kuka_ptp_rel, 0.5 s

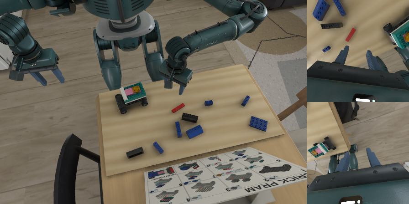R joints 98 71 -85 129 -80 98 -120, 340 -271 242, 0 0 -100, -2 -100 0, 50. L joints 72 45 -81 120 77 -92 29, 375 153 117, 0 0 -100, -70 -72 0, 53. Torso joints 346. Base. Camera 793 21 752, -50 5 -86, 18 98 -4

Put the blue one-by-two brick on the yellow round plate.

R: PTP_REL {A1 -0.08, A2 0.03, A3 -0.06, A4 0.02, A5 -0.10, A6 -0.09, A7 -0.02}
L: PTP_REL {A1 -3.66, A2 13.66, A3 0.67, A4 -7.68, A5 -0.62, A6 7.08, A7 6.09}
